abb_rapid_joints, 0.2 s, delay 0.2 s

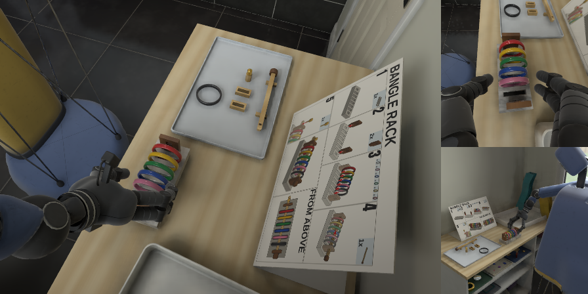R joints 85 67 -102 111 -45 17 139, 696 -281 83, 10 62 -78, 99 -10 5, 86, tips 0 -55 177, 15 53 178, -15 54 178. Torso joints 708. Base. Camera 900 -469 678, -13 48 -86, 93 36 6
MoveAbsJ [85.4,67.5,-102.0,110.6,-44.5,16.6,139.4], vmax, fine, tool0;
g_MoveTo 85.6;
Set_thumb [0.0,-54.9,176.7];
Set_index [15.2,52.7,177.8];
Set_middle [-15.2,53.6,178.3];
Set_torso [707.8];
Set_base [0.0,0.0,0.0];

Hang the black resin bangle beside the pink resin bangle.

MoveAbsJ [86.7,68.1,-100.8,111.6,-46.3,17.2,140.5], vmax, fine, tool0;
g_MoveTo 85.7;
Set_thumb [0.0,-54.4,176.7];
